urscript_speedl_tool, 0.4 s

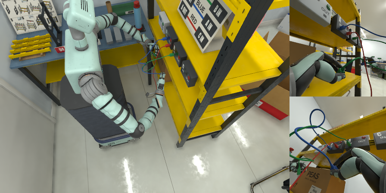R 74 927 713, 11 19 98, 27 -95 15, 9, tips 13 28 105, 17 50 105, 4 50 106. L 36 949 933, 11 34 -93, -81 57 11, 9, tips 13 -28 104, 19 -49 106, 4 -50 105. Base. Camera 1829, -4 86 50, 100 5 0

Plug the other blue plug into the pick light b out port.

speedl(in_tool([0.002, 0.003, 0.007, -0.07, 0.01, -0.08]), a=5) # right
rq_move(255) # right
set_thumb([0.000, 0.000, 0.000]) # right
set_index([0.000, 0.000, 0.000]) # right
set_middle([0.000, 0.000, 0.000]) # right
speedl(in_tool([0.073, -0.047, -0.067, 0.22, -0.10, 0.45]), a=5) # left
rq_move(255) # left
set_thumb([0.000, 0.000, 0.000]) # left
set_index([0.000, 0.000, 0.000]) # left
set_middle([0.000, 0.000, 0.000]) # left
set_base([0.000, 0.000, 0.000])
